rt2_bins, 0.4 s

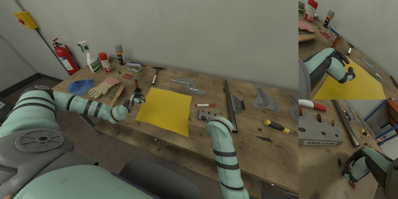R 422 -230 152, 0 0 -100, 53 -85 0, 0, tips 15 30 90, 16 46 91, 5 36 59. L 466 217 254, 62 -76 -20, -75 -65 11, 6, tips 14 -26 91, 15 -52 92, 6 -37 62. Base. Head 22 46. Camera 92 31 707, 61 26 -75, 37 -93 -2

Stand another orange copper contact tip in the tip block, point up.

0 128 128 142 130 126 129 255 128 129 128 128 128 128 128 128 127 128 128 128 128 128 128 238 128 128 128 128 128 128 128 128 128 128 128 128 128 128
